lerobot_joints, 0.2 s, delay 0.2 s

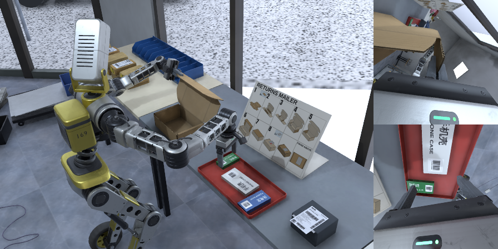R joints 92 75 -90 93 -89 91 -94, 425 -437 902, 0 0 -100, -93 -36 0, 101. L joints 54 30 -28 66 129 -80 42, 547 113 1035, 0 -100 0, 39 0 92, 2. Torso joints 347. Base. Camera -350 -1436 1948, 42 71 -57, 83 -55 -7
{"right_j1.pos": 91.8, "right_j2.pos": 75.3, "right_j3.pos": -90.4, "right_j4.pos": 92.8, "right_j5.pos": -89.2, "right_j6.pos": 91.5, "right_j7.pos": -93.6, "right_grip.pos": 92, "left_j1.pos": 53.5, "left_j2.pos": 29.5, "left_j3.pos": -28.3, "left_j4.pos": 66.5, "left_j5.pos": 129.1, "left_j6.pos": -79.7, "left_j7.pos": 41.6, "left_grip.pos": 2, "t1.pos": 347.3, "forward.pos": 0.0, "left.pos": 0.0, "turn_left.pos": 0.0}

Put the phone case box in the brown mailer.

{"right_j1.pos": 89.4, "right_j2.pos": 76.5, "right_j3.pos": -91.0, "right_j4.pos": 81.3, "right_j5.pos": -89.8, "right_j6.pos": 88.5, "right_j7.pos": -91.4, "right_grip.pos": 94, "left_j1.pos": 53.4, "left_j2.pos": 29.5, "left_j3.pos": -28.3, "left_j4.pos": 66.3, "left_j5.pos": 129.0, "left_j6.pos": -79.7, "left_j7.pos": 41.4, "left_grip.pos": 0, "t1.pos": 348.5, "forward.pos": 0.0, "left.pos": 0.0, "turn_left.pos": 0.0}
